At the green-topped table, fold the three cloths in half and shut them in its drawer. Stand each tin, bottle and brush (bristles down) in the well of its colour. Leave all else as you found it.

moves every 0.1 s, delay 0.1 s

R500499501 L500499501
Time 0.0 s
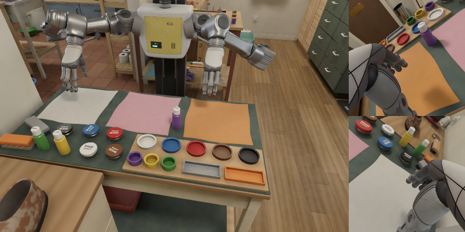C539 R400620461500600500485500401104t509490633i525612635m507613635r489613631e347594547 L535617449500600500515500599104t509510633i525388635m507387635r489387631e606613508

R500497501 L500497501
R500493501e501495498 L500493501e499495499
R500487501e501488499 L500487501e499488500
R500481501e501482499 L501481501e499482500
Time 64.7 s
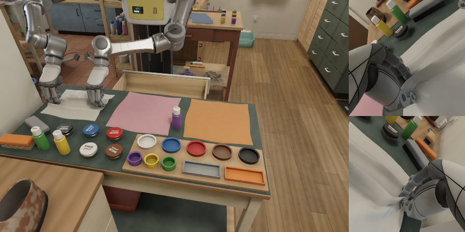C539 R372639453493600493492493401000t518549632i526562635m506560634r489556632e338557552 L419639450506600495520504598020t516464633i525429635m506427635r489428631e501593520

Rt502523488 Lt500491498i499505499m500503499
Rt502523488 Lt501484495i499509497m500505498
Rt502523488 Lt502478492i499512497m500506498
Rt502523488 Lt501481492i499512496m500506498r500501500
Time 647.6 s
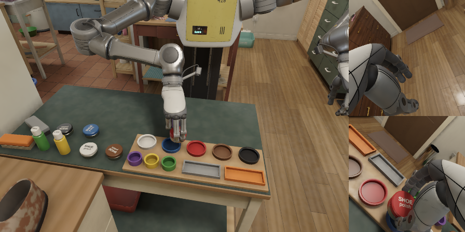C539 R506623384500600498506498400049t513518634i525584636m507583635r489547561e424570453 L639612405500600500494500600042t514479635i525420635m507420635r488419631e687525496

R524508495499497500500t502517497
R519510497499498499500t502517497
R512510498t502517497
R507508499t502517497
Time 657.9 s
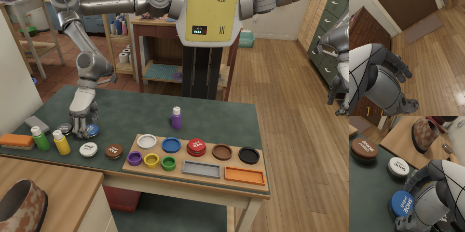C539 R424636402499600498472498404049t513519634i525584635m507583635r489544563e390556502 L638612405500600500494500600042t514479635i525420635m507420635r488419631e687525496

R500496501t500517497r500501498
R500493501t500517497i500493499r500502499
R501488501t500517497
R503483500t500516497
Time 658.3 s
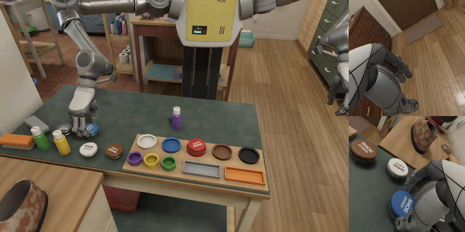C539 R424634402499600498472498404049t513519634i526584635m507583636r489546561e390555502 L638612405500600500494500600042t514479634i525420635m507420635r488419631e687525496

R509479499500499500500t500516497i499493499
R519476496500497500500t500516497
R527479494500496500500t500516497
R532485493500495500500t500516497e507502481
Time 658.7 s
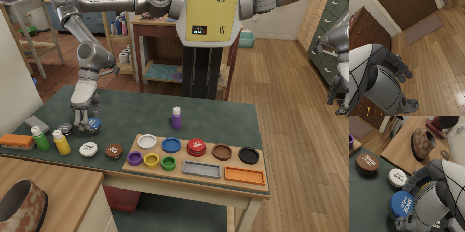C539 R429625401500600497474497403049t513518634i526584635m507583636r489547561e390552502 L638612405500600500494500600042t514479634i525420635m507420635r488419631e687525496

R535491492500495500500t500517497e507505478
R537493492500495500500t500517497
R538494491500495500500t500517497
R539496491500495500500t500517497
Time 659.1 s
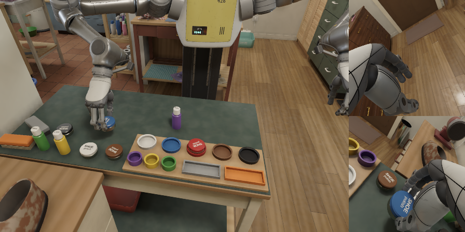C539 R444622397499600498481498402049t513518634i526584635m507583636r489547561e393554493 L638612405500600500494500600042t514479635i525420635m507420635r488419631e687525496

R540497491500495500500t500517497
R540498491500495500500t500517497
R540498491499495500500t500517497e517511470
R541499491499495500500t500517497e517510472
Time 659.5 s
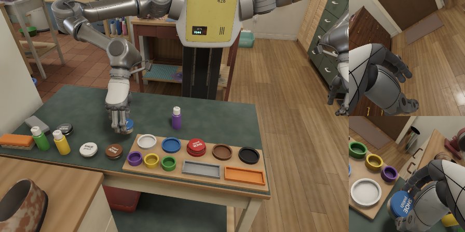C539 R461621393500600498489498401049t513518634i526584635m507583636r489547561e398560482 L638612405500600500494500600042t514479635i525420635m507420635r488419631e687526496

R541500491500495500500t500517497e520510470
R541501491500495499500t499517497
R540501491500495499500t499517497
R538501491499495500500t499517497
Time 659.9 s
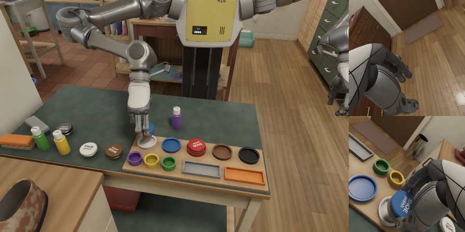C539 R479622389500600498496498400049t513518634i526584635m507583636r489547561e406564470 L639612405500600500494500600042t514479635i525420635m507420635r488419631e687525496

R534502493499496500500t499517497
R529503494500497500500t499517497
R524505495500498500500t499517497
R518507496t499517497
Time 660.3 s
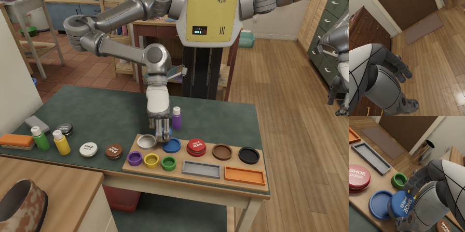C539 R493623386500600498501498400049t513518634i526584635m507583636r489547561e415569461 L639612405500600500494500600042t514479635i525420635m507420635r488419631e687525496

R512507498499499499500t499517497
R508506499t499517497e506502495
R504505500t499517497e505501496
R501504501t499517497e503503498
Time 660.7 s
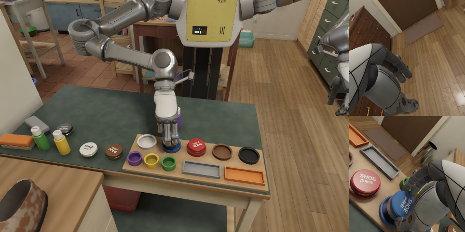C539 R498626384500600497502497400049t513518634i526584635m507583636r489547561e419571457 L639612405500600500494500600042t514479635i525420635m507420635r488419631e687525496

R500505501t499517497e502504499
R499505501t499517497e503506499
R499505501t499517497e503505499
R499506501500500500500t499517497e503505499
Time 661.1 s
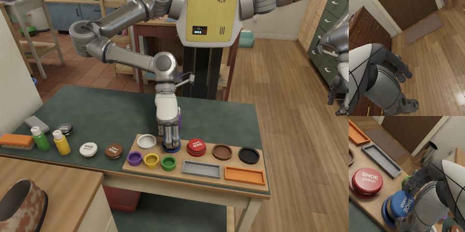C539 R498629384500600497502497400049t513518634i526584635m507583636r489547561e420573457 L639612405500600500494500600042t514479635i525420635m507420635r488419631e687525496

R499505501t499517497
R499505501t499517497
R499504501t499517497
R500504501t499518497
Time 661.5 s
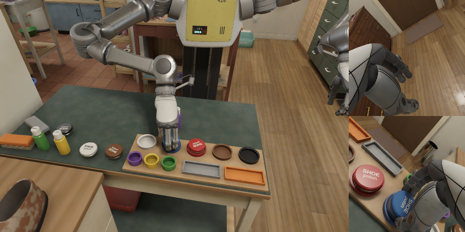C539 R498631384500600497502497400049t513518634i526583635m507583636r489547561e420574457 L639612405500600500494500600042t514479635i525420635m507420635r488419631e687525496

Rt499517497
Rt499517497
Rt499517497i499495500
Rt499518497
Rt499518497
Rt498518497
R500500501t498517497
Rt498517497m501491497
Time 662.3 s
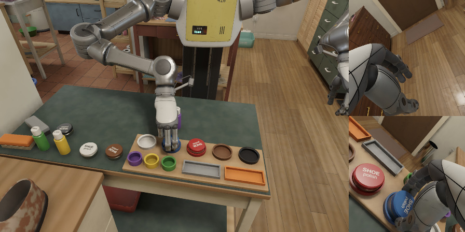C539 R498632384500600497502497400049t513518634i526583635m506583636r489547561e420575457 L638612405500600500494500600042t514479634i525420635m507420635r488419631e687525496

R499500501t498517497
Rt498517497
R499501501t498517497m500491498
Rt498518497i499494499
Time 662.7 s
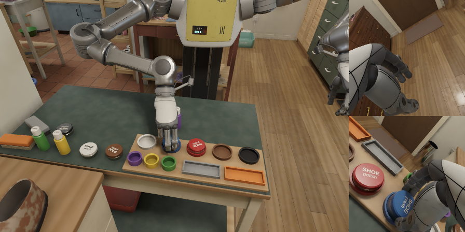C539 R498632384500600497502497400049t513518634i526583635m507583635r489547561e420575457 L639612405500600500494500600042t514479634i525420635m507420635r488419631e687525496

Rt498518497
Rt498518497
R499499501t498517497
Rt498517497
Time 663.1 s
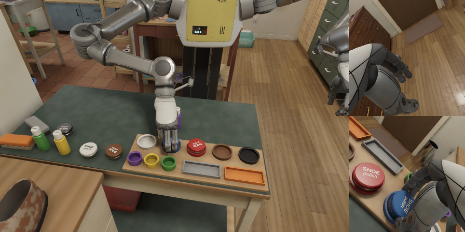C539 R498632384500600497502497400049t513518634i526583635m507583635r489547561e420575457 L639612405500600500494500600042t514479634i525420635m507420635r488419631e687525496

Rt498517497
Rt498518497
Rt498518497
Rt498518497
R499499501t498518497
Rt498517497
Rt498517497
Rt498518497
Rt498518497
Rt498513498i499495500m500493499
Rt499504500i500498500m500498500
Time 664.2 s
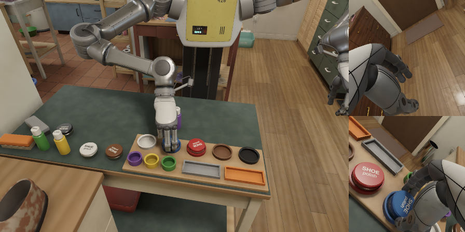C539 R497632384500600497502497400049t513518634i526583635m507583635r489547561e420575458 L639612405500600500494500600042t514479634i525420635m507420635r488419631e687525496

Rt500499500i500501500m500501500
hold
Ri500501500
Rt500499500i500501500m500501500
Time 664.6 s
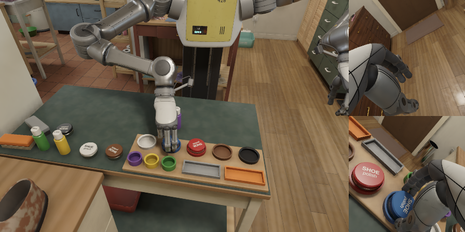C539 R497632384500600497502497400053t513516634i526585636m507585636r489547561e420575458 L639612405500600500494500600042t514479635i525420635m507420635r488419631e687525496

Rt500498500i500503500m500503500
Rt500497500
Rt500498500i500501500r500499502
Rr500498505
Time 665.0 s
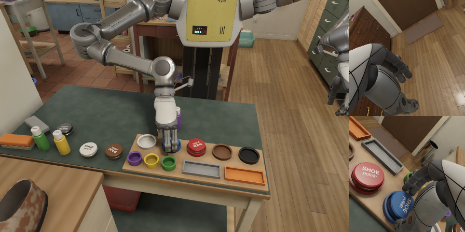C539 R497632384500600497502497400057t513514634i526588636m507587636r489547561e420575458 L639612405500600500494500600042t514479635i525420635m507420635r488419631e687525496

Rt500499500i500501500m500502500r500497507
Rt499496500i499505500m500505500r500498507
Rr500499505
Rr500500503
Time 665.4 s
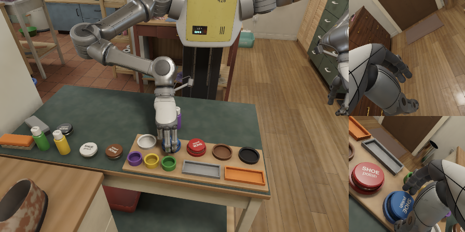C539 R497632384500600497502497400063t512512634i526590636m507591636r489543569e420575458 L639612405500600500494500600042t514479635i525420635m507420635r488419631e687525496

Ri500501500r500500502
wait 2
R499494501
R498489501
R497483501
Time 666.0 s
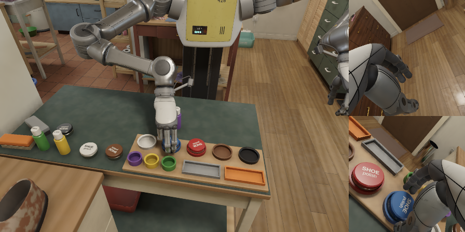C539 R497632384500600497502497400066t512510634i525592636m507592636r489543571e419575458 L639612405500600500494500600042t514479635i525420635m507420635r488419631e687525496

R493480500t500498500i500502500m500502500
R481479498500501500500t499497500i500503500m500503500
R467481497500503500500
R459484499500505500500e480481517
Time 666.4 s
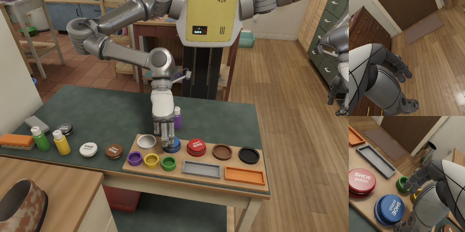C539 R494624384500600497502497400069t512508634i525594636m507594636r489543571e417570459 L639612405500600500494500600042t514479635i525420635m507420635r488419631e687525496

R457489501500506500500
R456493500500506500500
R457498498500506500500
R457503492500506500500
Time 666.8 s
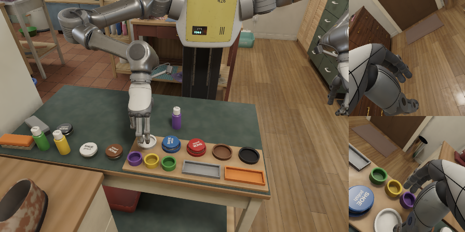C539 R476619383500600497494497400072t511507634i525595636m507595636r489543571e408563467 L639612405500600500494500600042t514479635i525420635m507420635r488419631e687525496

R458507488500506501500
R462511489
R467513493500502500500
R475516497e497503505
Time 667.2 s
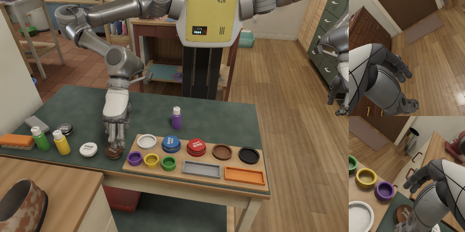C539 R459622378499600498487497401072t511507634i525595636m507595636r489543571e404563473 L639612405500600500494500600042t514479635i525420635m507420635r488419631e687525496

R483519499
R491520500499501500500
R497520500
R500515500
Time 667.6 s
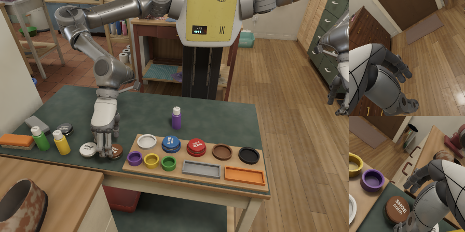C539 R451630377500600498485498401072t511507634i525595636m507595636r489543571e402565476 L638612405500600500494500600042t514479635i525420635m507420635r488419631e687525496

R500512501
hold
R500501502
hold
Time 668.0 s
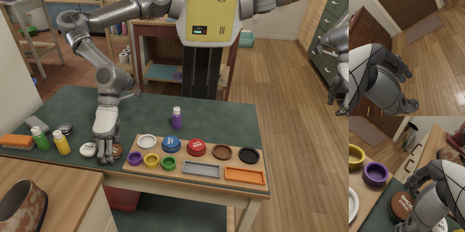C539 R451636377500600497485497401072t511507634i525595636m507595636r489543571e403569475 L638612405500600500494500600042t514479635i525420635m507420635r488419631e687525496

R500499501
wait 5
R500499500t500503500i500497500m500496500
Rt501504500i500496500m500495500
Ri500496500
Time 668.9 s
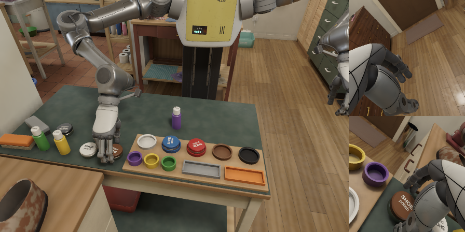C539 R451636377500600497485497401071t511507634i525594636m507594636r489543571e403569475 L638612405500600500494500600042t514479635i525420635m507420635r488419631e687525496

Rt500503500i500499500
Rt500509500i500496500m500496499r500500498
Rt500500499i501500500m500499500r501500500
Rt500505500i500497500m500496500r500500499
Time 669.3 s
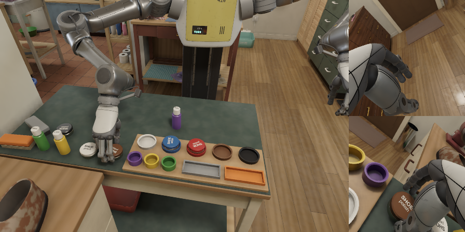C539 R451636377500600497485497401061t512513634i525590636m507589635r489543571e403569475 L638612405500600500494500600042t514479634i525420635m507420635r488419631e687525496

Rt500512498i500493499m500492499r500501498
Rt501520498i499489499m499489498r500500497
Rt501518497i499490499m499490498r500500497
Rt501517497i499491499m500490498r500500497
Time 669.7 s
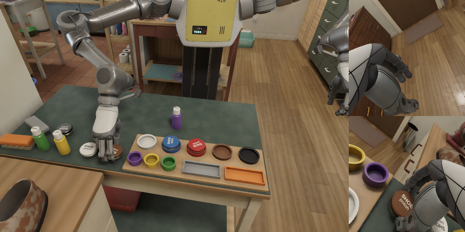C539 R451636377500600497485497401050t513519634i526585635m507585635r489544568e403569475 L638612405500600500494500600042t514479635i525420635m507420635r488419631e687525496

Rt501519497i499489499m500488498r500500497
Rt501519497r500500497
Rt501519497r500501497
Rt501519496i499491499r500501497
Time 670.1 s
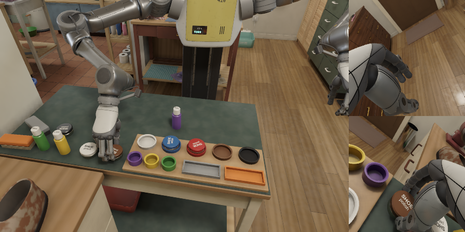C539 R451636377500600497485497401049t513519634i525584635m507584635r489544565e403569475 L638612405500600500494500600042t514479635i525420635m507420635r488419631e687525496

Rt501519497r500501497
Rt501518497m500490498r500501498
Rt500517497i500492499
Rt500517497r500501499
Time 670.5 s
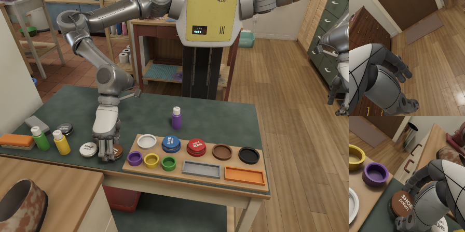C539 R451636377500600497485497401049t513519634i525584635m507583635r489545561e403569475 L639612405500600500494500600042t514479635i525420635m507420635r488419631e687525496

R500497501t500517497
R501493501t500516497m500491498
R501487501t500516497i499493499
R502482501t500516497
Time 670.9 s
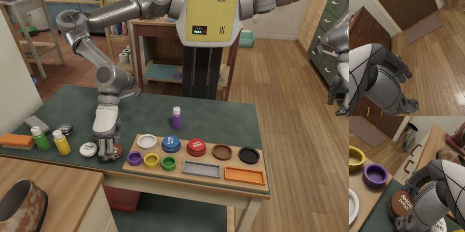C539 R451634377500600497485497401049t513519634i526584635m507583636r489546560e403568475 L638612405500600500494500600042t514479635i525420635m507420635r488419631e687525496

R509477501500499500500t500516497
R521475501500496500500t500517497
R530478501500495500500t500517497e509491485
R535484501501495500500t500517497
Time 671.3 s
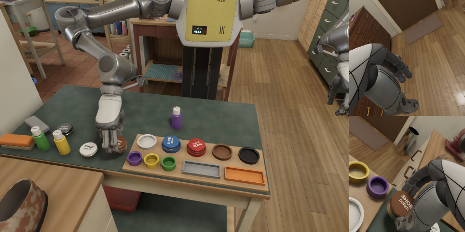C539 R457625377500600497488497401049t513519634i526584635m507583636r489546560e403565474 L638612405500600500494500600042t514479635i525420635m507420635r488419631e687525496

R537490502501495500500t500517497
R539493503500495500500t500517497
R540495503500495500500t500517497
R542496503500495500500t500517497
